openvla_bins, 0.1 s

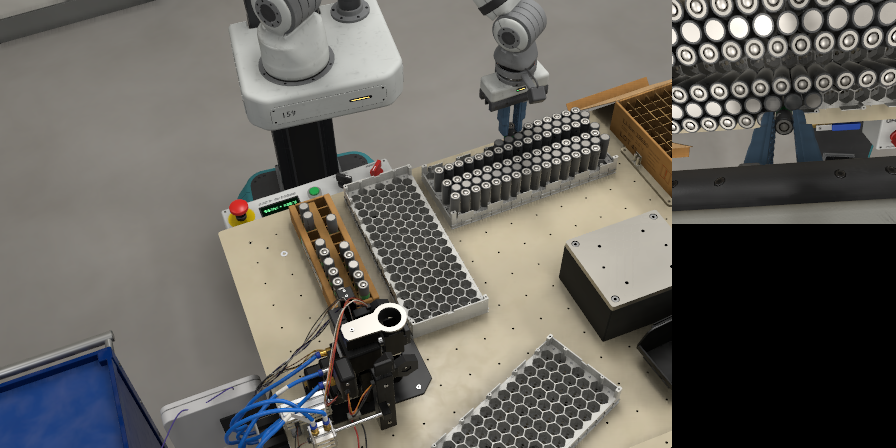R 322 -181 1512, 9 65 76, -94 32 -15, 17. Camera 1144, -9 -65 -76

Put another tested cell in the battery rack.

128 128 128 128 128 128 26
